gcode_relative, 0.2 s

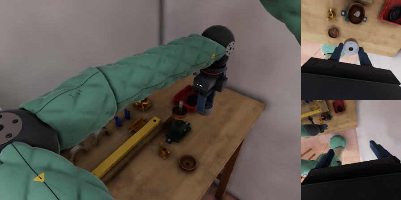R 503 -542 680, 0 0 -100, 0 -100 0, 110. L 572 -257 191, 0 0 -100, -3 -100 0, 48. Camera 352 269 668, 50 -59 -64, -77 -64 -2

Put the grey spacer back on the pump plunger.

T2 G91 G1 X39.3 Y-0.1 Z12.4 A0.0 B0.0 C0.0 S37.7
